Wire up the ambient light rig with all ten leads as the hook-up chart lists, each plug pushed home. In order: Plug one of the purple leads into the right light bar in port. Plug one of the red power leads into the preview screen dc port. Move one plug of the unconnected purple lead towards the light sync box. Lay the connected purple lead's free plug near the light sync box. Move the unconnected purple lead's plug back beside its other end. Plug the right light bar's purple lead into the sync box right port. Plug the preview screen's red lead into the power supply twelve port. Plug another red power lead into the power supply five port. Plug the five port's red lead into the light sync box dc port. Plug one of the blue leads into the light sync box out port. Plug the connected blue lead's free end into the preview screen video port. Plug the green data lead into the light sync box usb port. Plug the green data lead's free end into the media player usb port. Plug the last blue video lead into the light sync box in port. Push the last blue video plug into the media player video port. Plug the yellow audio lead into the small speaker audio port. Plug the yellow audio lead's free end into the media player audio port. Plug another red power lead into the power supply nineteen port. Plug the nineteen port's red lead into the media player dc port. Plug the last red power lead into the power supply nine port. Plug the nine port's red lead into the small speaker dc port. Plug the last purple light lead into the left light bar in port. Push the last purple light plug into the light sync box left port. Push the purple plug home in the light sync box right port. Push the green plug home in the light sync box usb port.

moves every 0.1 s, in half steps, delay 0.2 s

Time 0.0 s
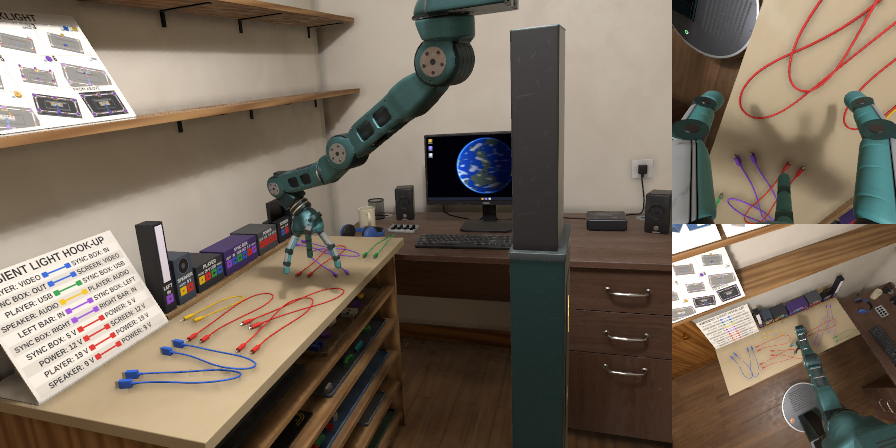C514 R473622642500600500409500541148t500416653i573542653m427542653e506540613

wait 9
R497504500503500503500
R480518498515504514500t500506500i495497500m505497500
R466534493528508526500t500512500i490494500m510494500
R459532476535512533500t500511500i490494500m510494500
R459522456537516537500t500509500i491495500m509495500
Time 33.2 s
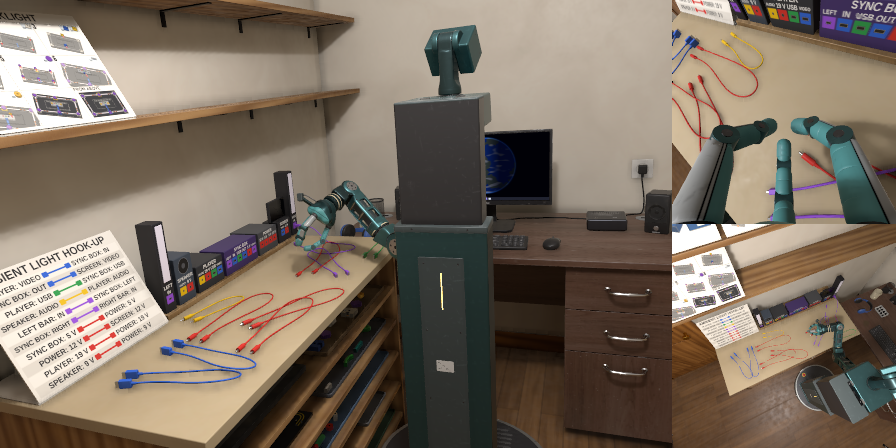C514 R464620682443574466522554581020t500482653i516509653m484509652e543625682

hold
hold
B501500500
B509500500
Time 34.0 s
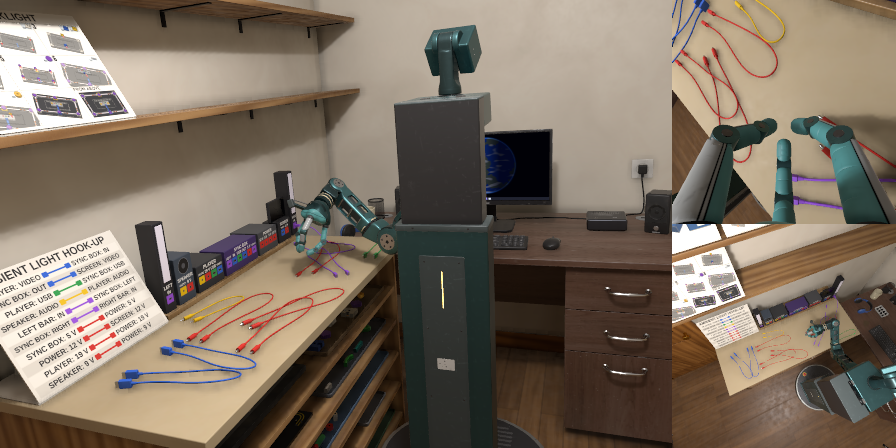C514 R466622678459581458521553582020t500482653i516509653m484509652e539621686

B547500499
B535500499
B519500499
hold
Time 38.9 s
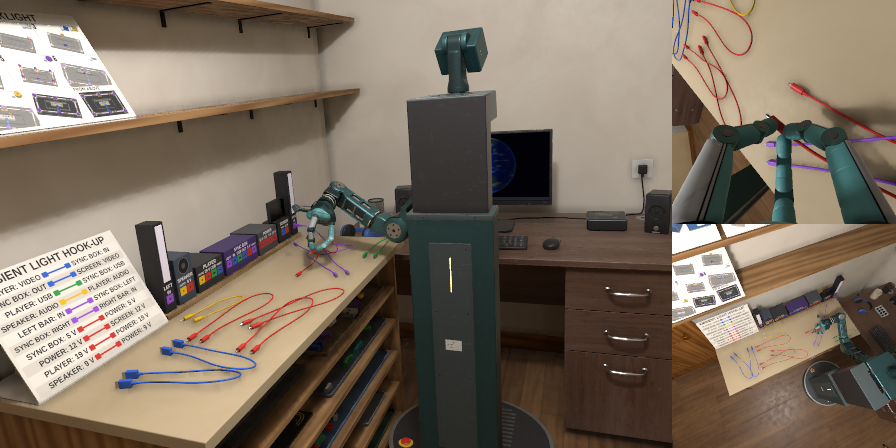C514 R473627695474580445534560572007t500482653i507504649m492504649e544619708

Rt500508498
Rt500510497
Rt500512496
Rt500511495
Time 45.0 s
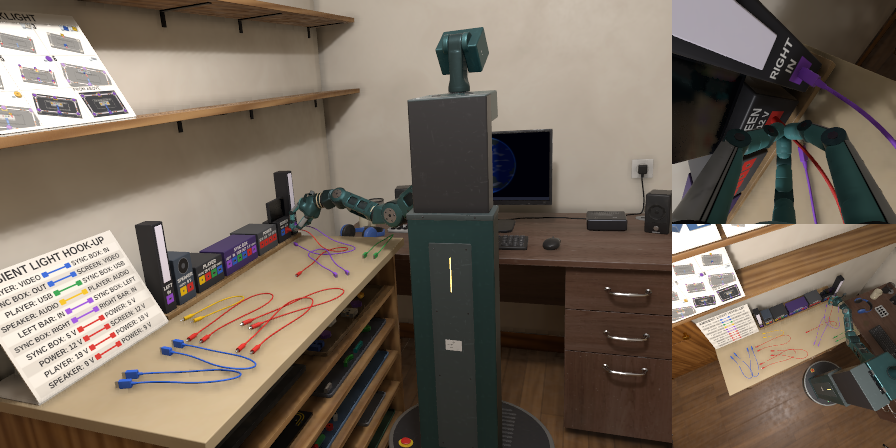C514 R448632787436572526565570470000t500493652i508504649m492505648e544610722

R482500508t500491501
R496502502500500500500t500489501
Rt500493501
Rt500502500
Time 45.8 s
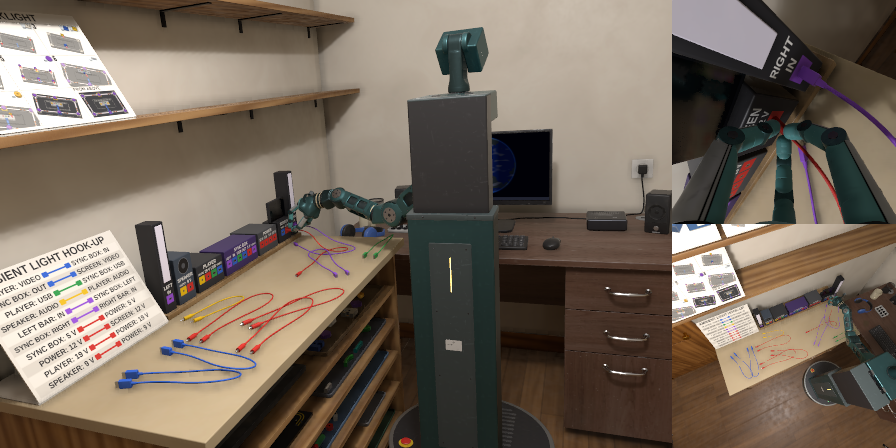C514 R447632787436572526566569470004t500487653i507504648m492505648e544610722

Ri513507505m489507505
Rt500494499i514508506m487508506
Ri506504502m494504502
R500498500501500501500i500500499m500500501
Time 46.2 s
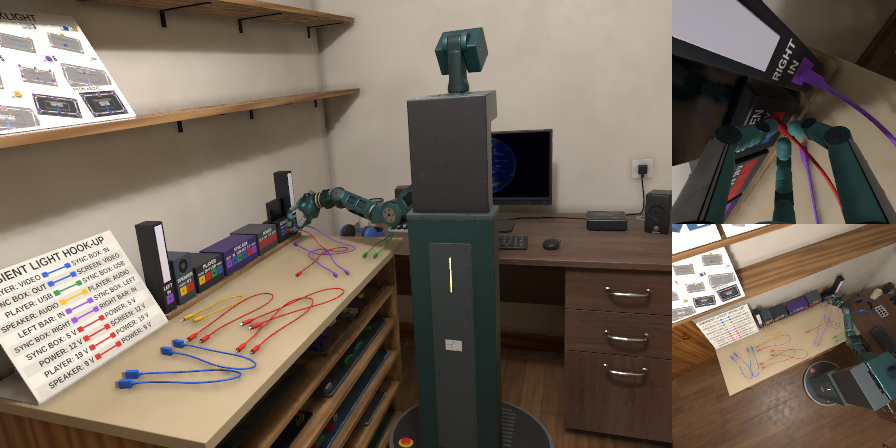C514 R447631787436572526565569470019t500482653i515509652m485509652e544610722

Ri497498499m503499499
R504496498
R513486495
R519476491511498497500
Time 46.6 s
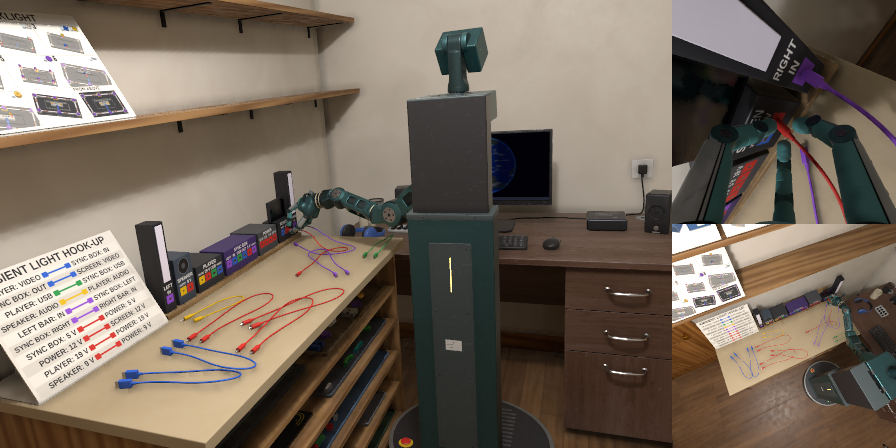C514 R447631787435572527565570470023t500481652i517510653m482510653e544610722

R528470488538494489500
R531470485560490479500
R531476485571488470500
R532480486574488464500
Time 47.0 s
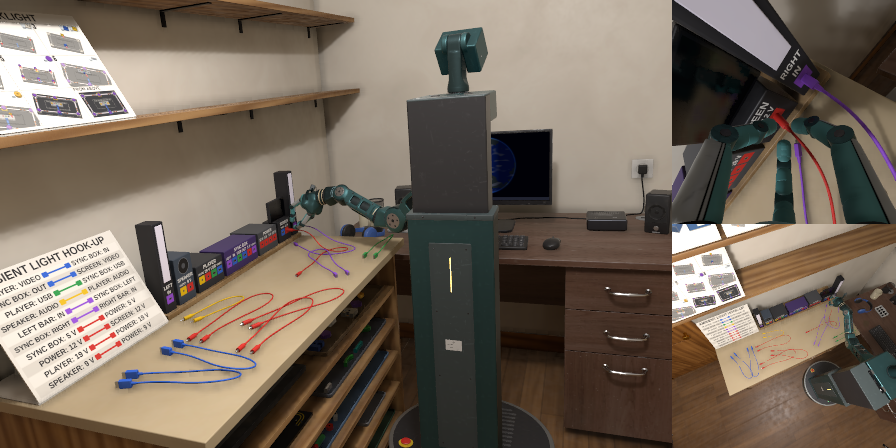C514 R452626785438569538570570486022t500481652i517510653m483510653e547614719

R536484487572490463500
R538486489571490462500
R539488487571490459500
R541488488570492456500
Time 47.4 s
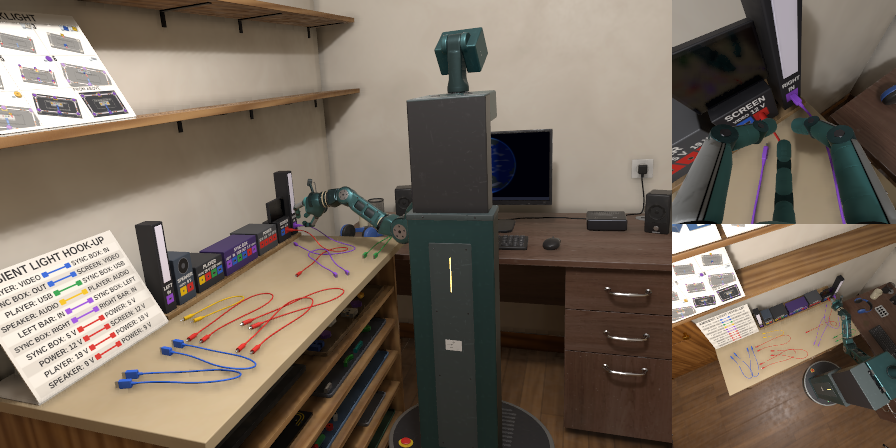C514 R460621783450554568585546525022t500481652i516510653m483510653e551622711

R542490490567492453500
R542490490566490452500
R545490490566490449500
R548490490564492448500
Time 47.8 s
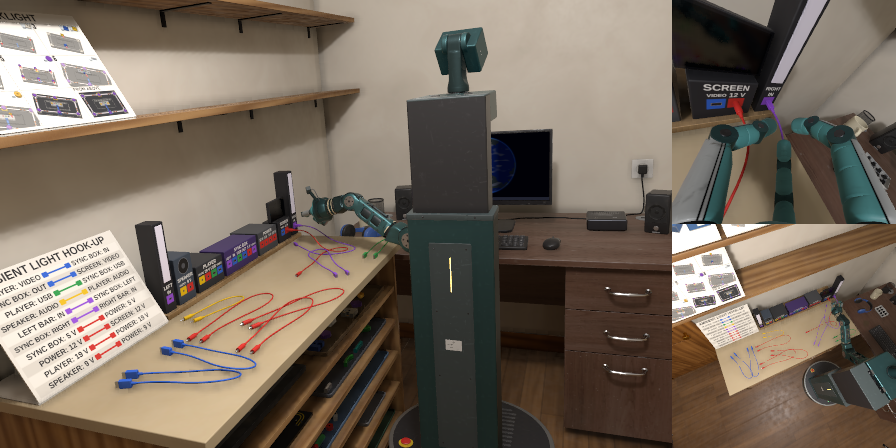C514 R469618781459528587590497544022t500481652i516510653m483510653e556628704

R546490488563492446500
R546492488561492445500
R548494490560492444500
R549494491557492441500
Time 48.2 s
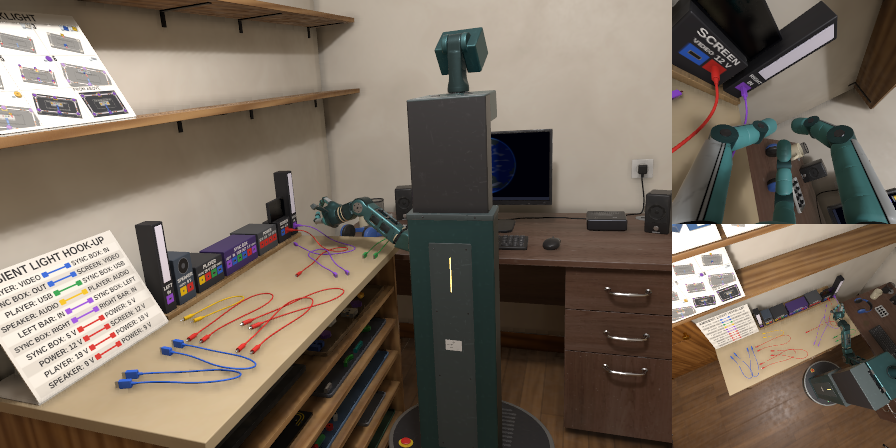C514 R479615779458501591575444535022t500481652i516510653m483510653e564633698

R552494494556492440500
R552494494553494437500
R553494492551494436500
R555494491548494433500
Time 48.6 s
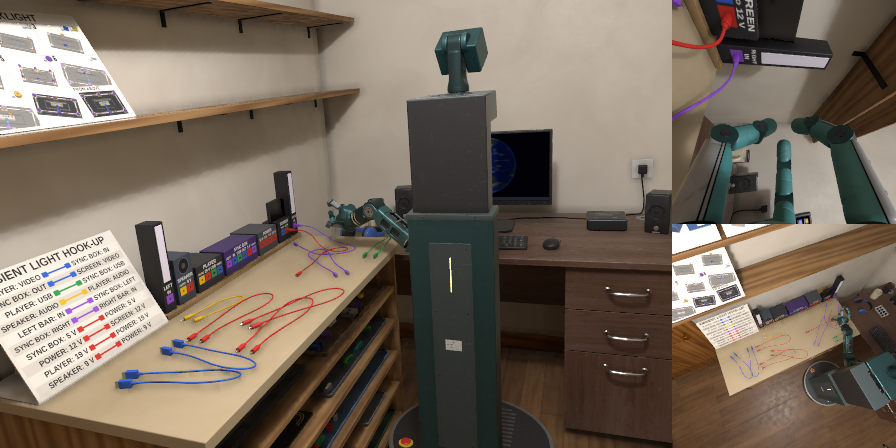C514 R490614777448483584539408506022t500481652i516510653m483510653e572637694

R556496489544494432500
R558496488542494430500
R556496489540494428500
R556496489535494426500
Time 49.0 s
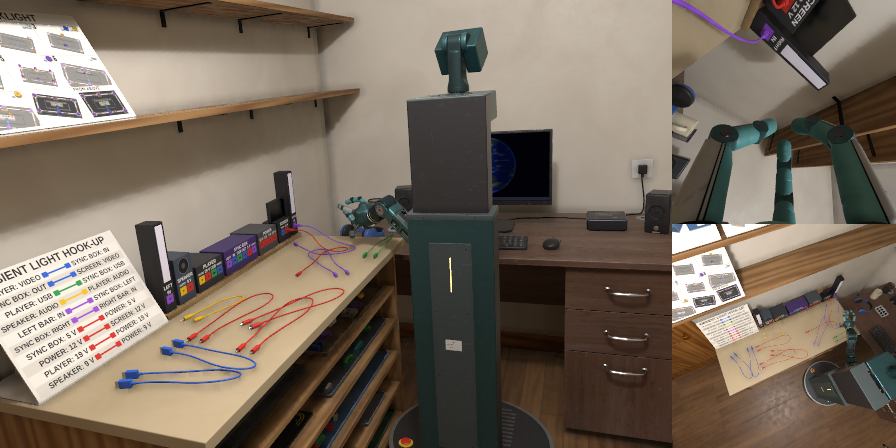C514 R501613774435485575491404473022t500481652i516510653m483510653e579639690

R556498486532494424500
R559500486528496422500
R562500486524496421500
R562502486518496419500
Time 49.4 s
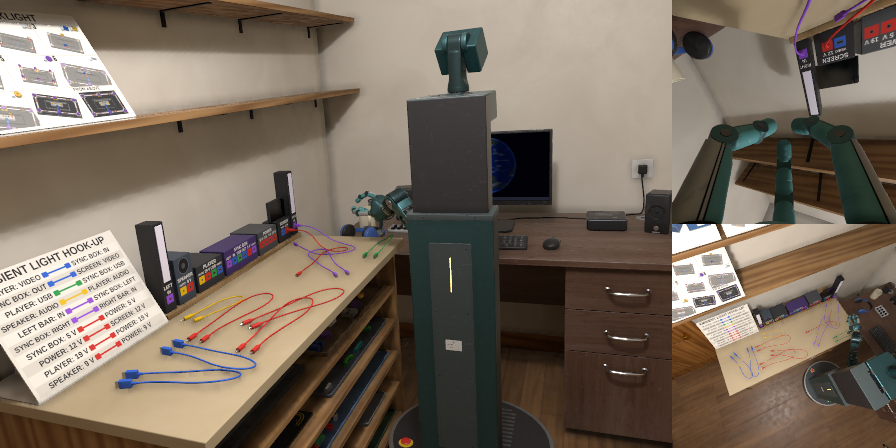C514 R514613771428506570445434449022t500481652i516510653m483510653e582640688

R560504488512496419500
R558504488504496419500
R556506486497496421500
R552508488488498421500
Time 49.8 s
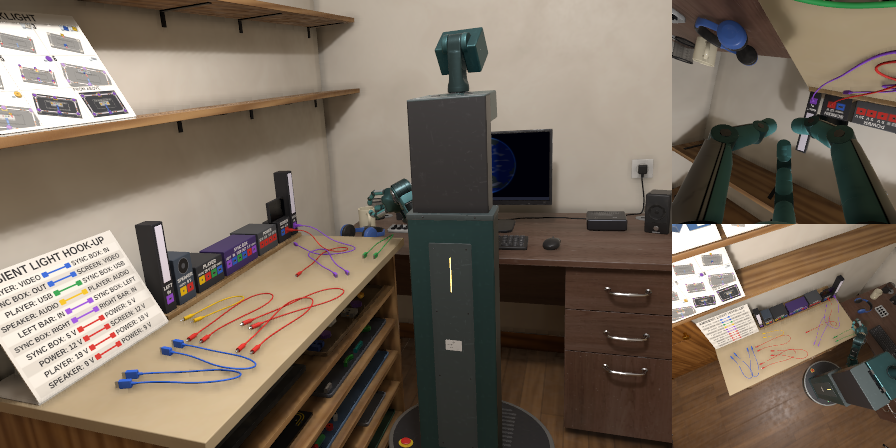C514 R528615768439539570421482441022t500481652i516510653m483510653e581640689

R548510490480498422500
R542512493471498422500
R538516494464500426500
R530516497465500441500
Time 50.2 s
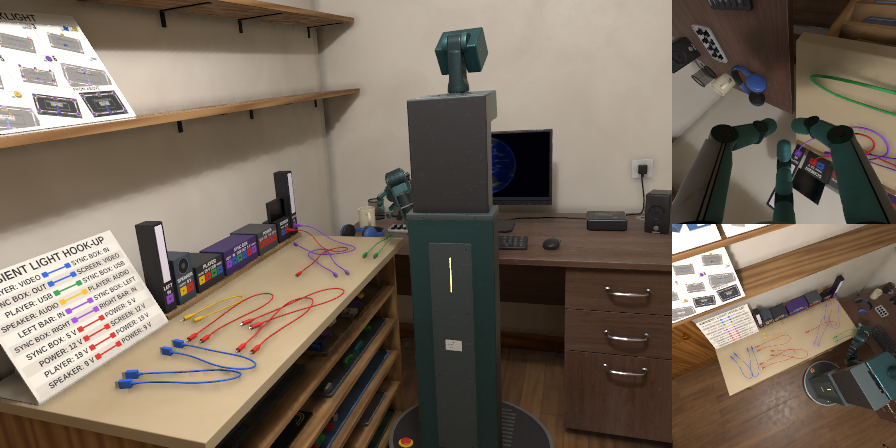C514 R541618765471573562424522439022t500481652i516509653m483510652e572637696

R515508498480500468500
hold
hold
hold
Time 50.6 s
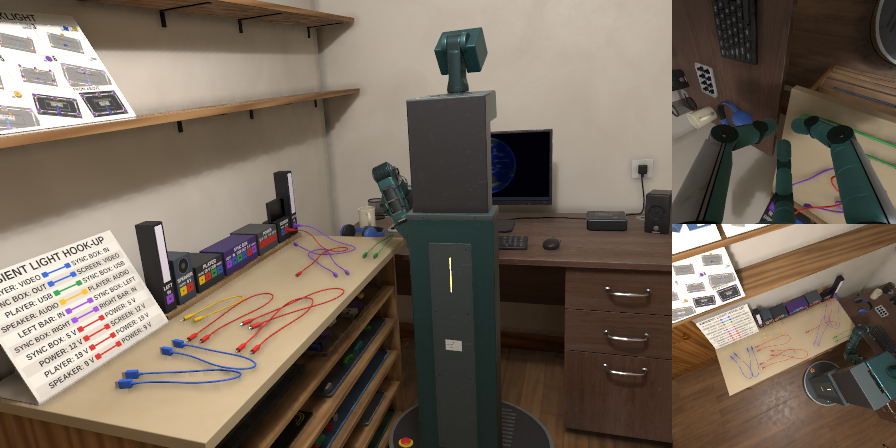C514 R547621764500589546434535434022t500481652i516509653m483510652e562632703

R499496501500500500500
R499486501e500484500
R500470500e501468499
R500458500e501458499
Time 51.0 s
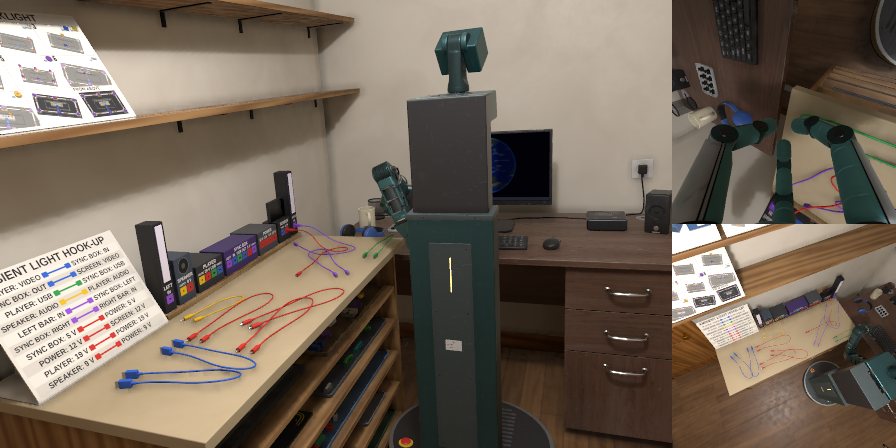C514 R547620764500588547434535434022t500481652i516509653m483510652e562631703

R501458499e501458499
R500468500e501466499
R500484500e501482499
hold
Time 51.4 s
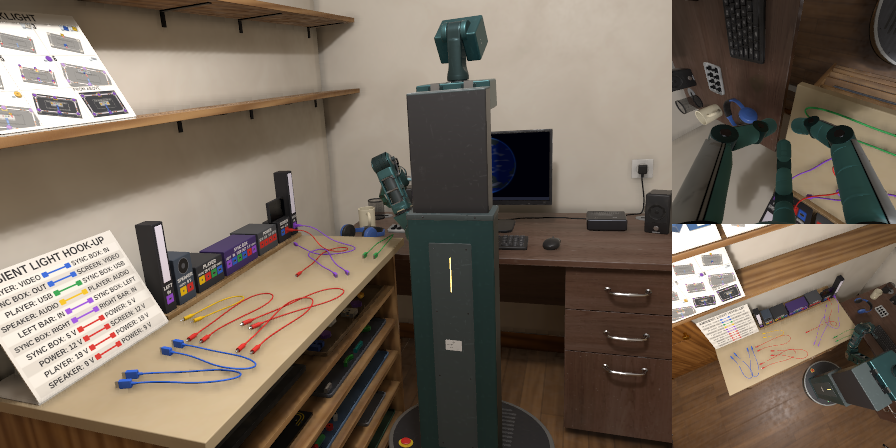C514 R547611764500588547434535434022t500481652i516509653m483510652e562623703

hold
hold
B492500500
B477500500
B462500499
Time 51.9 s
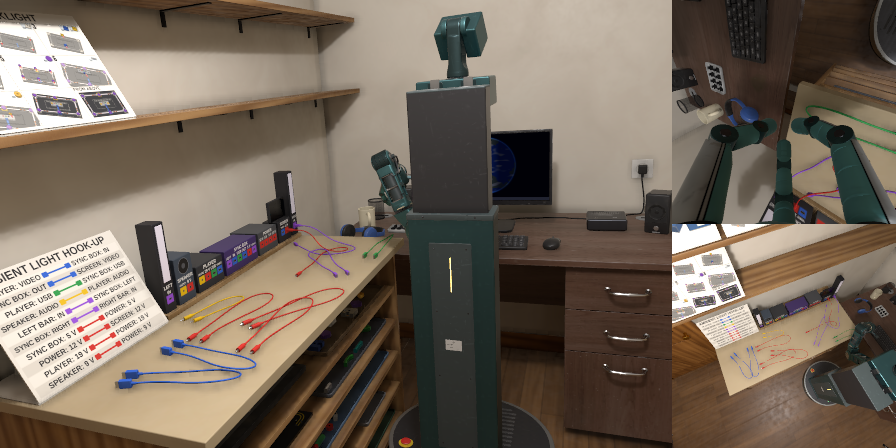C514 R547610764500589547434535434022t500481652i516509653m483510652e562621703

B455500499
B457500500
B467500500
B483500500
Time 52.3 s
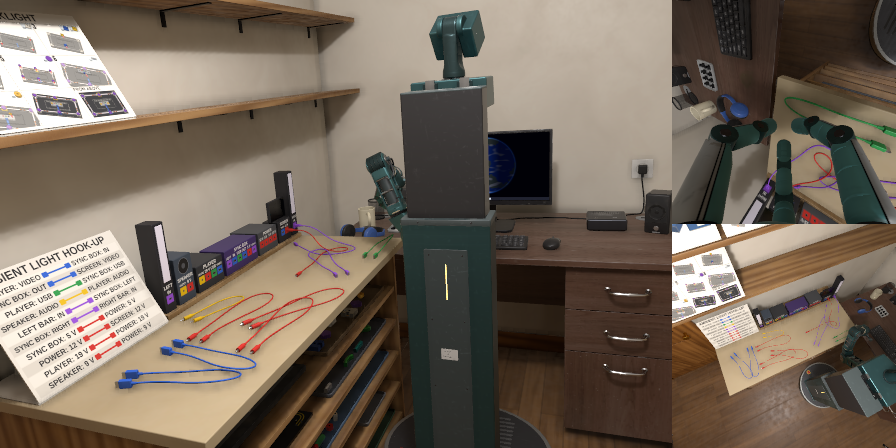C514 R541610749500588547434535434022t500481652i516509653m483510652e557621690

B496500504
B502500514
B501500526
B500500537
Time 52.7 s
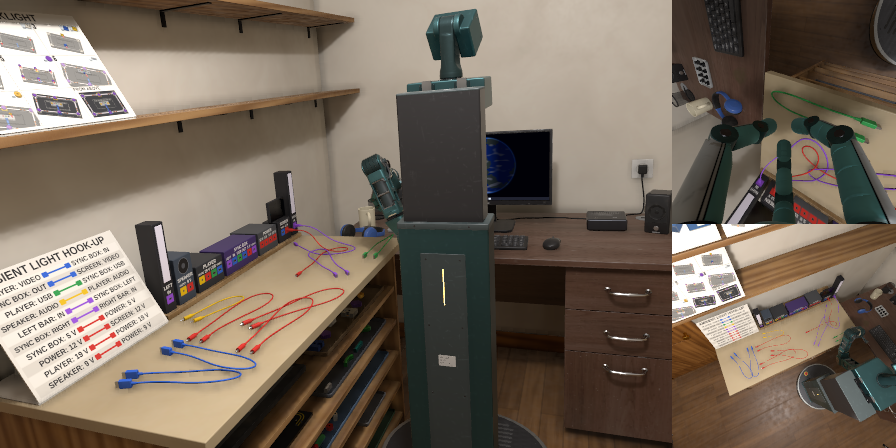C514 R538610743500588547434535433022t500481652i516509653m483510652e554621682

R494498495 B500500547
B500500557
B500500564
B500500570
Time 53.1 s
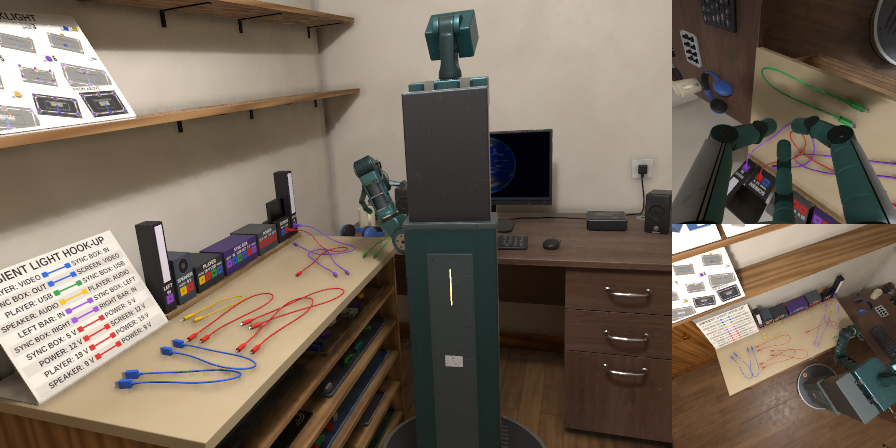C514 R525610737494588546443535426022t500481652i516509653m483510652e549621679

B500500575
B500500578
B500500579
B500500578
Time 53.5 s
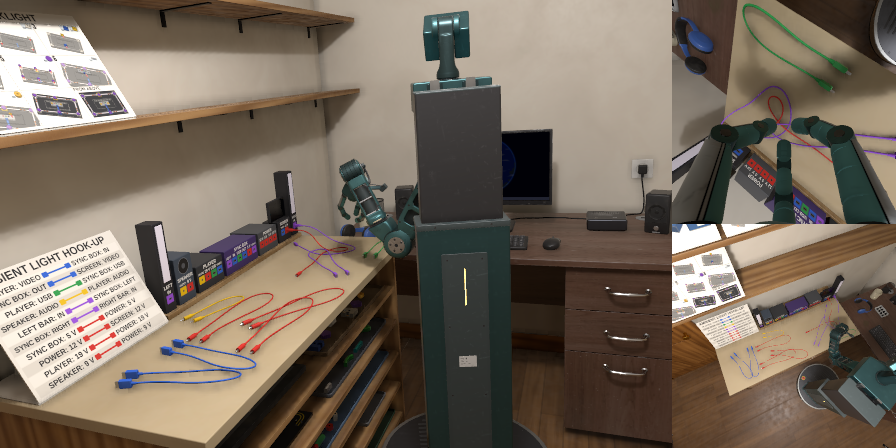C514 R505610724484588544460535415022t500481652i516509653m483510652e541621672

B500500575
B500500571
B500500566
B500500558
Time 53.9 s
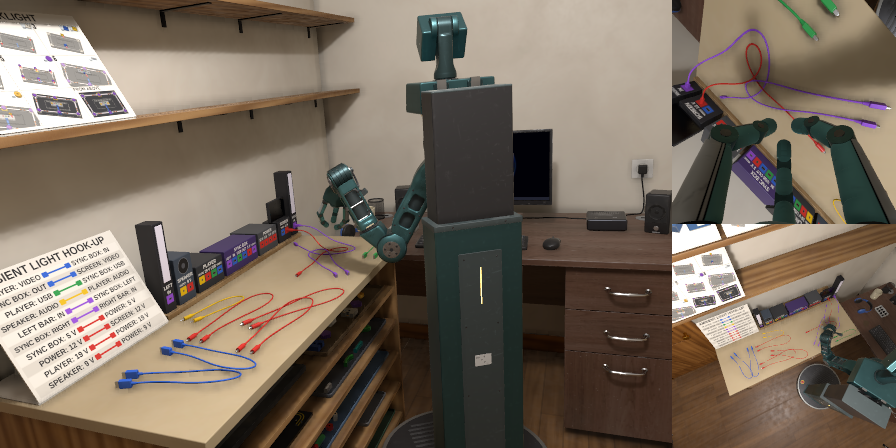C514 R487610705475588539481535408022t500481652i516509653m483510652e534621663

B500500549
B500500539
R501500501 B500500528
B500500516
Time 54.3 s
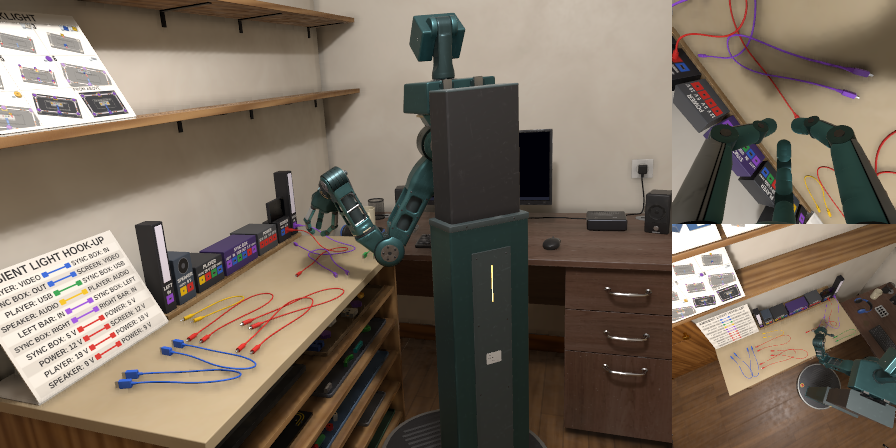C514 R477610689469588534496535406022t500481652i516509653m483510652e530621655

R503500503
hold
hold
hold
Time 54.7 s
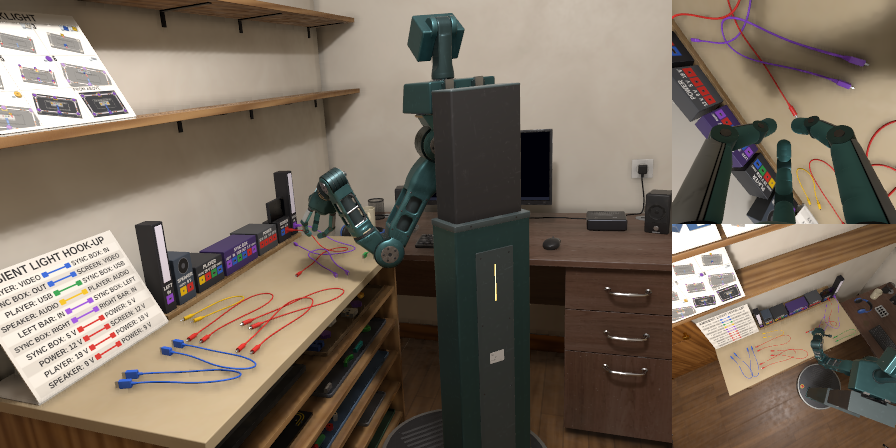C514 R475610685467588533500535406022t500481652i516509653m483510652e529621652

hold
R529542486502492486500
R557584474505486472500
R557598476507486460500
R540592486507490457500
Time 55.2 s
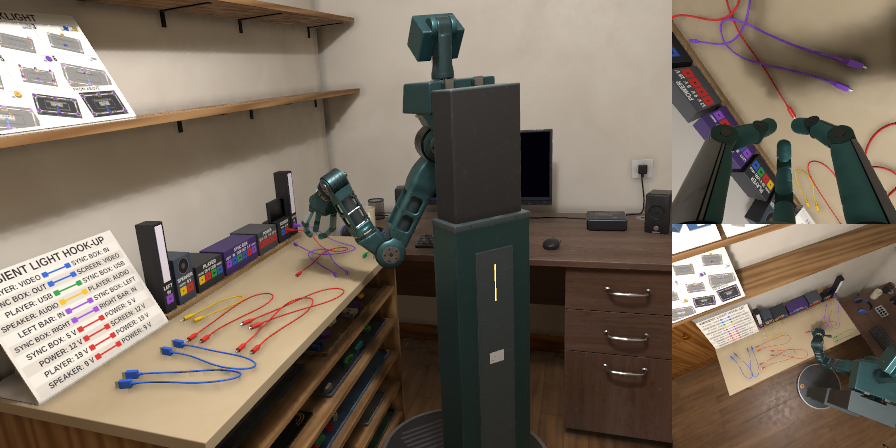C514 R477614684470590533503535407022t500481652i516509653m483510652e533623652

R520560494503496470500
hold
hold
hold
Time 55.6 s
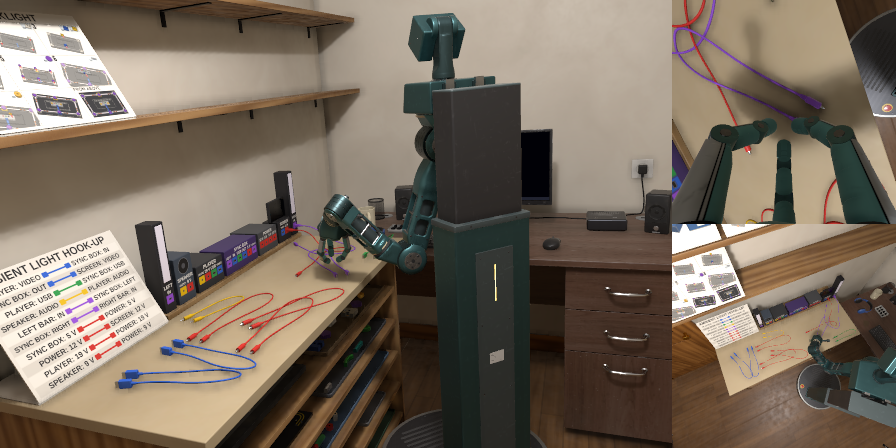C514 R487632680492593535520536409022t500481652i516509653m483510652e545628652

hold
hold
R498524509
R496546516
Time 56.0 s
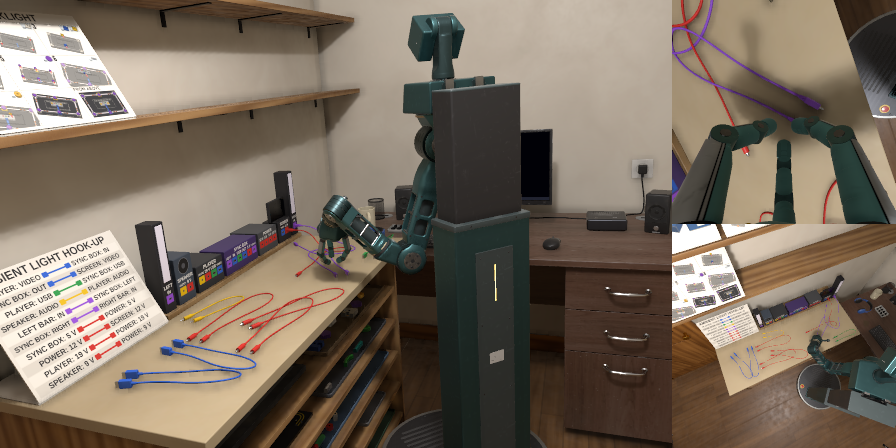C514 R487632680493593535520536409022t500481652i516509653m483510652e545627652

R499552513
R500548506
R500534503
R501516501
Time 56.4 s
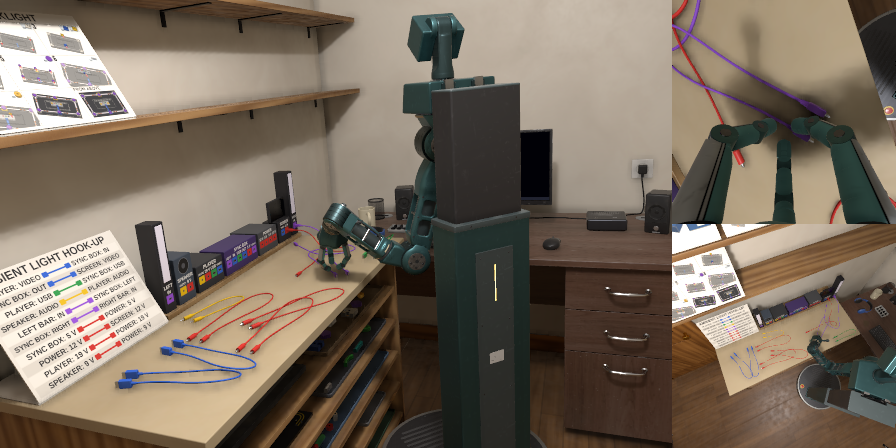C514 R487640683493593535520536409022t500481652i516509653m483510652e549629653

hold
R500510500i502501501
Ri503502501
Ri503502502m498501502
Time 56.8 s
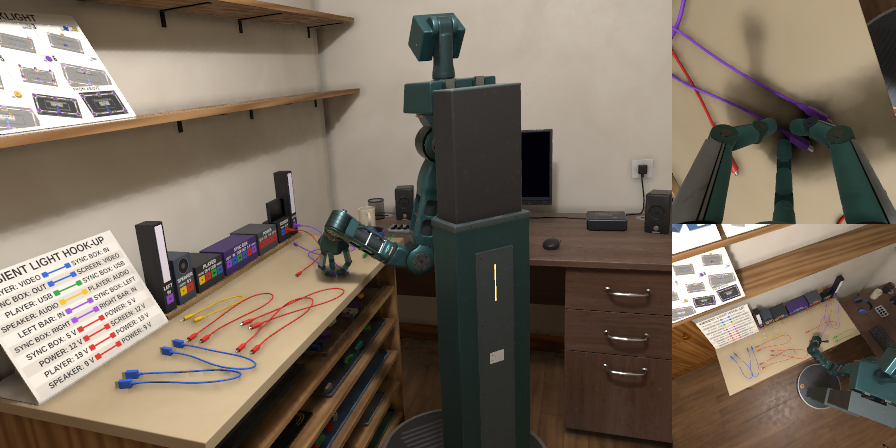C514 R487643683492593535520536409019t500481652i515509651m484509651e551629654

Ri492495500m508496501
Ri485491492m514492493
Rm512493493
Ri492496494m505497495
Ri494498496m503499498
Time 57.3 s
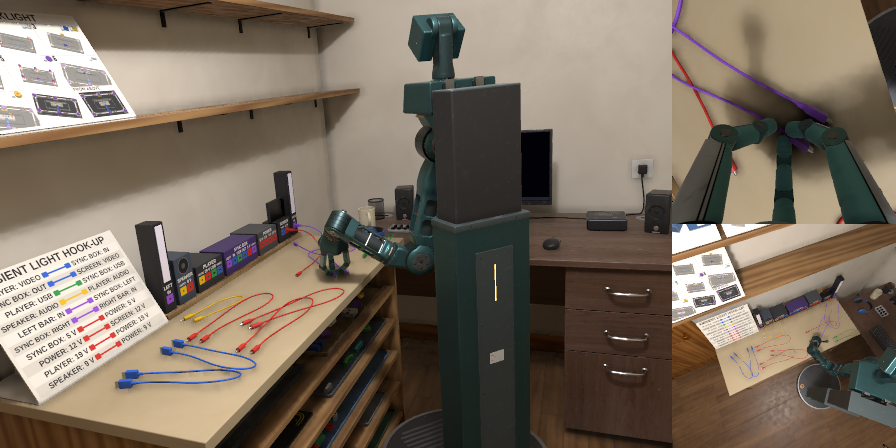C514 R487644683492593535520536409010t500481652i509505650m491505650e551629654

R501502501i495498497m503499499
Ri495498497m503499499
Ri495498497m502499499
Ri494498497m501499500
Ri493497497m501499500
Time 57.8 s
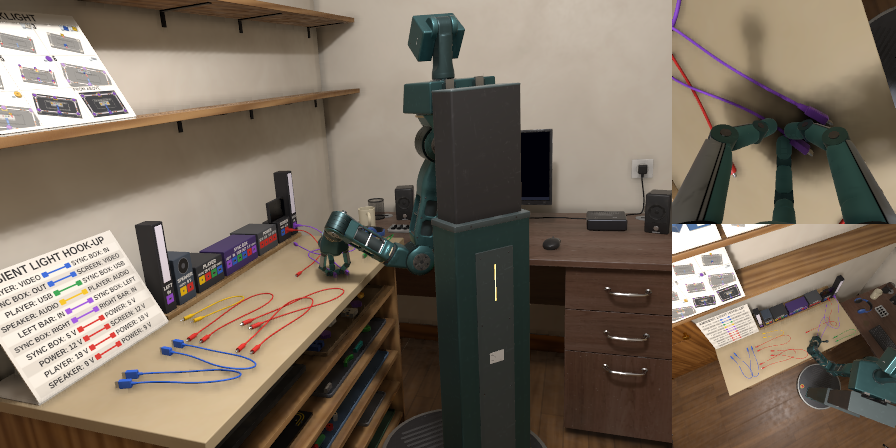C514 R487644683492593535520536409010t500481652i509505649m490506649e552629654

hold
hold
R500492500
R497470503
R478400509507500501500m504498498
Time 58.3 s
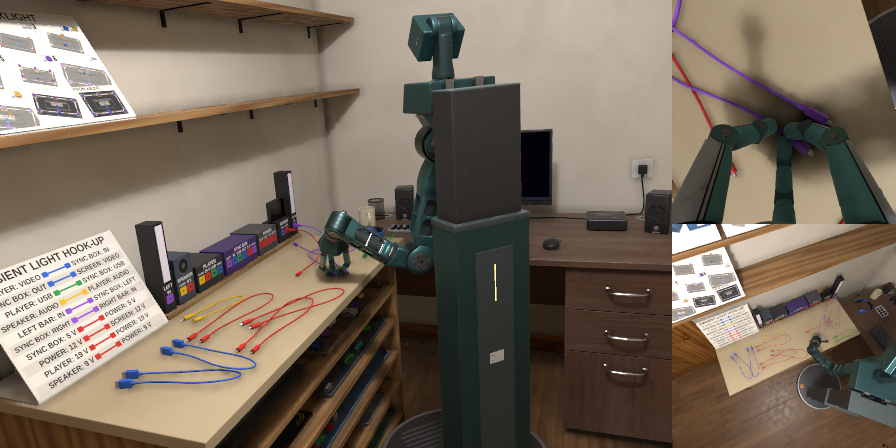C514 R487644683492593535520536409010t500481652i508505649m490506649e552629654

R460340517516502504500i494497496m507496497
R446350529516504504500i492496495m509495496
R437390542514504502500i491496494m509495495
R427422553516506501500i491495494m510495495
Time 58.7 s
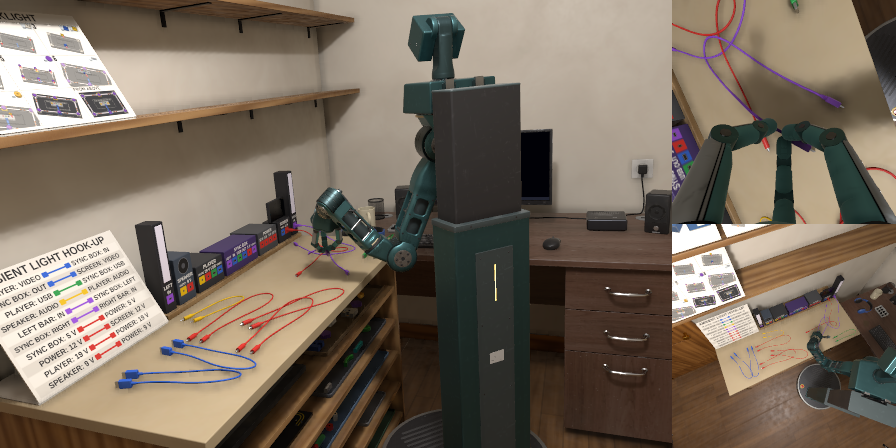C514 R481620686491591541518542411008t500481652i506503648m490506650e538625652

R420438557517508502500i490495494m510494495
R412458557516510504500
R403480555513510504500
R400514544506510503500
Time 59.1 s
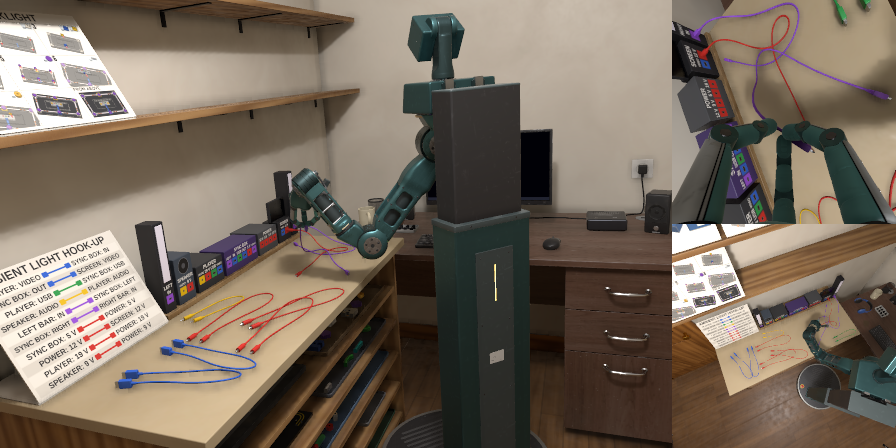C514 R465604697493585551513552416007t500481652i506503649m492505649e518614654

R403546528500510503500
R420574510494510503500
R435592494490508502500
R448600485487506502500
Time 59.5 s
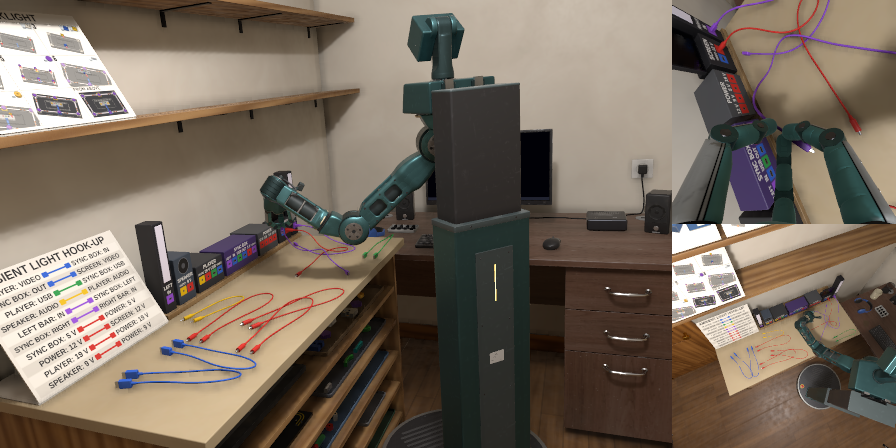C514 R444609706497584554506554416006t500481652i506503649m493504649e506603658

R460600482487506502500
R470592483486506501500
R477580484485504502500
R484566488487504502500
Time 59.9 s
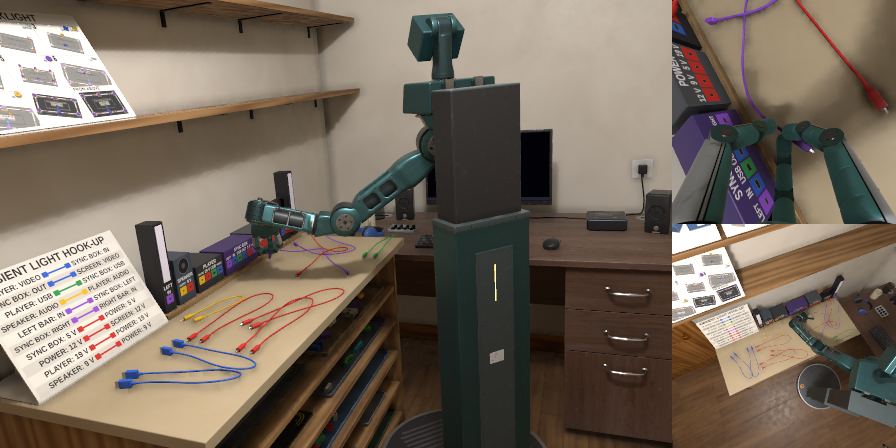C514 R434630703500588547501547412006t500481652i506503649m493504649e500596658

R491550489490504502500
R495526493
hold
R500504500
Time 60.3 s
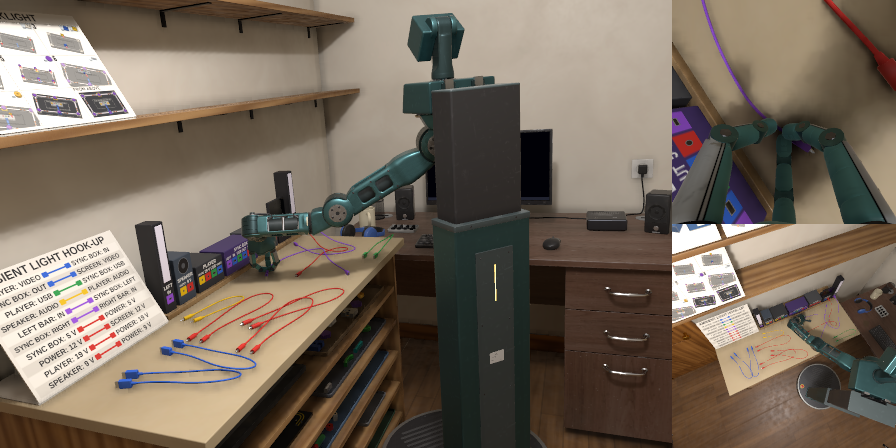C514 R431643700501592540498540408006t500481652i506503649m493504649e495589659

hold
hold
Rt500499501i511506504m489506504
R500502500i515508504m487508504
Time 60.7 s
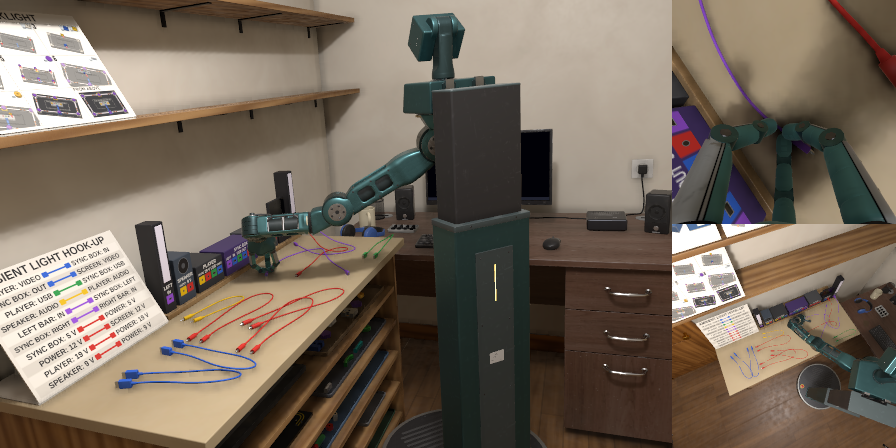C514 R431643700501592539498539408006t500481652i506503649m493504649e495588659

Rt500499500i517510505m485508504
Ri508505502m492504502
R501500499
R500488500i503502502
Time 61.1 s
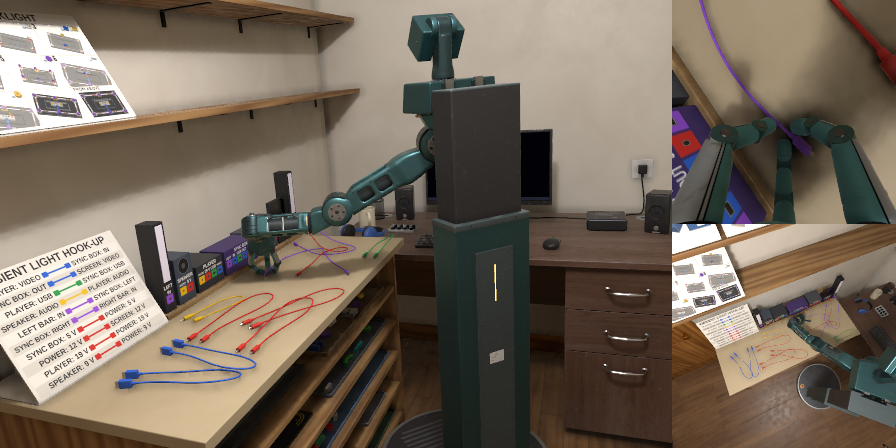C514 R431643700501592540498540408023t500480653i517510652m483510652e495588659

R499474501499500501500
R499470504499500518500i499500500m501500500
R500474508501500534500i497498499m502499499
R514464521503500538500m503498499
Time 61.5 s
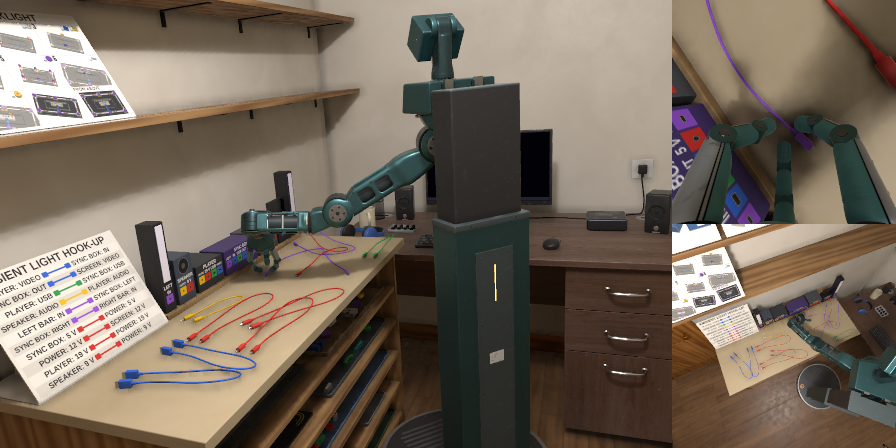C514 R430639700498592539497539408028t500480652i520512654m480512653e496589659

R527448533504500539500
R545434552507500537500m501499500
R557426571510500531500
R559432587512500522500
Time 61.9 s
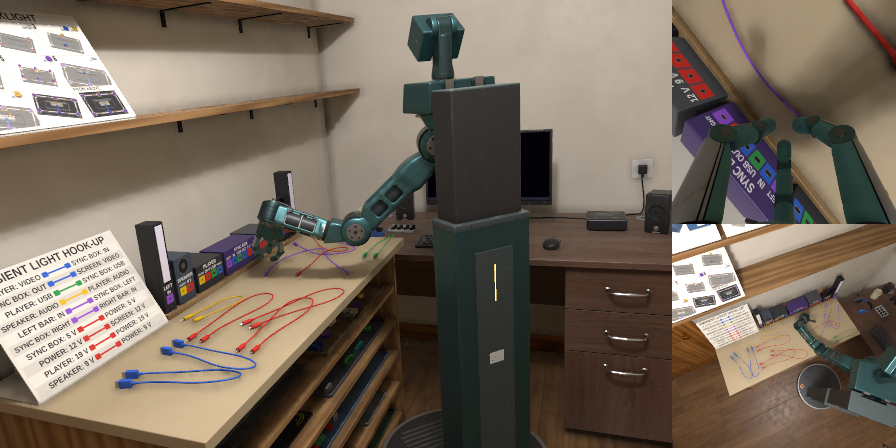C514 R433630705472587541486538409024t500480652i517510653m483510652e508605660

R558444597515500514500
R554464604518500501500
R550484611521498489500
R537508613523494481500
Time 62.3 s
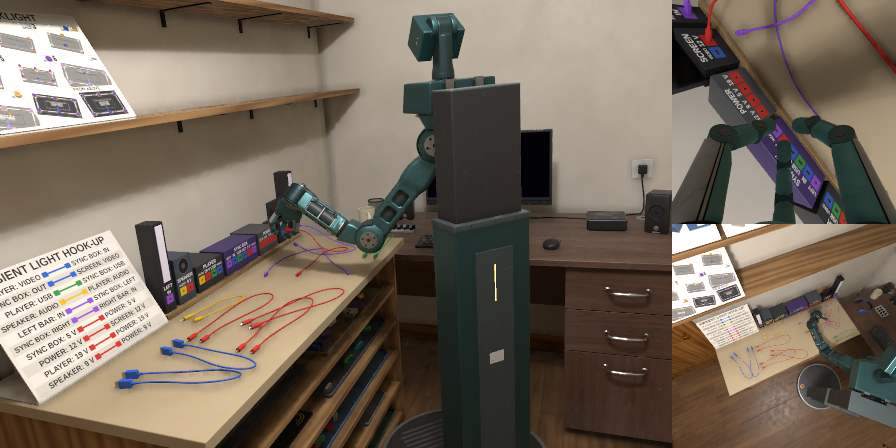C514 R445616725460578548481544412023t500480652i517510653m483510652e518613667

R526528611523490472500
R513550607518486465500
R504564599513484463500
R496574584506484462500
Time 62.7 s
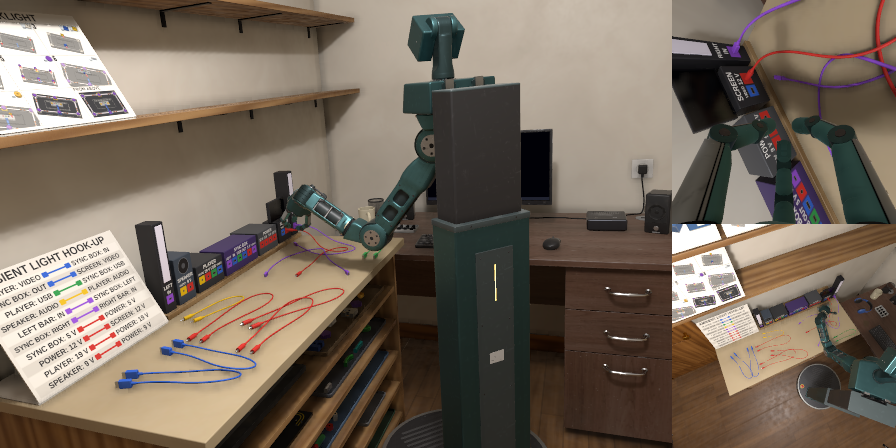C514 R453619749470576558494560420023t500480652i517510653m483510652e523615676

R491568565500486465500
R494544536498492479500
R498516509
R499502499500498500500
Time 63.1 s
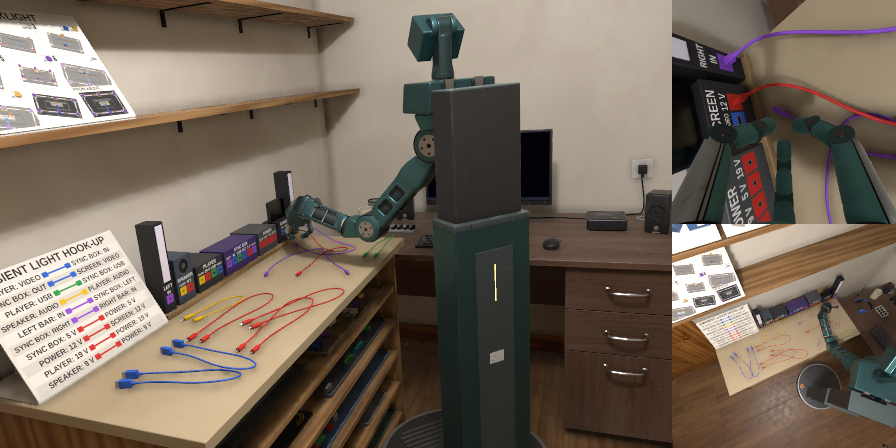C514 R453634766485580558519560422023t500480652i517510653m483510652e521610685

hold
hold
R492516517
R486532536501498501500
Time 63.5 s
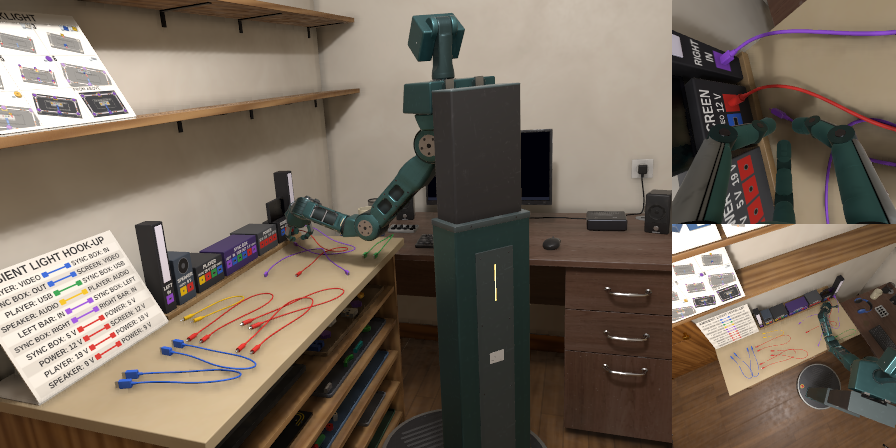C514 R453634766485580558520560422023t500480652i517510653m483510652e520609686

R489536536501496501500
R494534521
R499522510
R501512501
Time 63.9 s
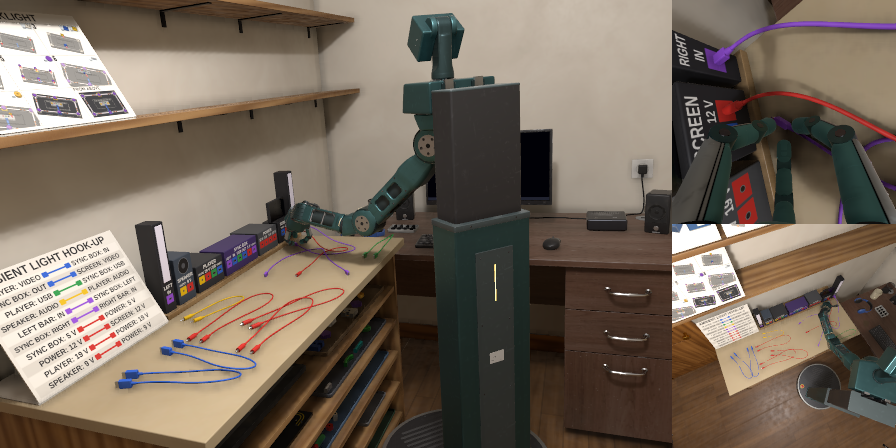C514 R450641773484580558521560423023t500480652i517510653m483510652e519606689

R501506499
hold
hold
Ri487492494m513492494
Ri486492493m514492493
